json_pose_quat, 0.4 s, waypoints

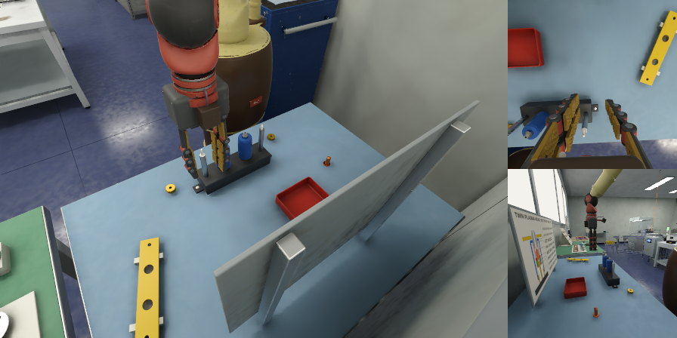R 479 -404 990, 1 -1 -100, -14 -99 1, 46. Camera 785 -570 1377, -46 45 -76, 67 74 4
{"arm": {"position": [0.479, -0.404, 0.990], "rotation": [0.007, 0.998, -0.068, 0.003], "gripper": 0.046}}

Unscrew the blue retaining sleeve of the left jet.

{"arm": {"position": [0.431, -0.267, 1.014], "rotation": [0.002, 0.997, 0.076, 0.000]}}
